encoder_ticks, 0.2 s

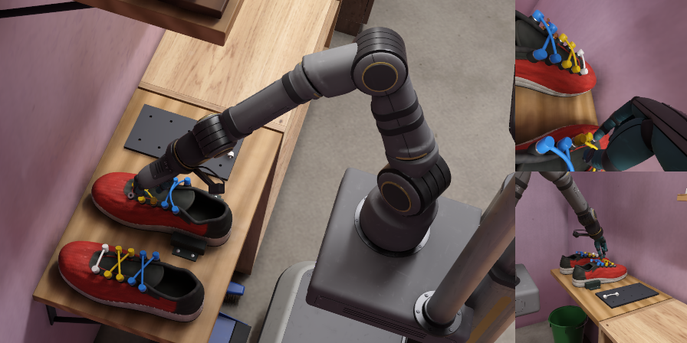R joints 26 24 41 116 -50 10 14, 514 105 110, 11 -18 -98, 82 58 -1, 7, tips 13 26 104, 13 53 105, 5 37 62. Torso joints 458. Base. Camera 217 901 1515, 7 -54 -84, -95 -30 11
2342,2325,2511,3370,1481,2167,2210,7,13,26,104,13,53,105,5,37,62,458,0,0,2048

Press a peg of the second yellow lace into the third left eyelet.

2161,2288,2366,3338,1458,2291,2531,6,13,25,104,13,54,105,5,37,63,458,0,0,2048
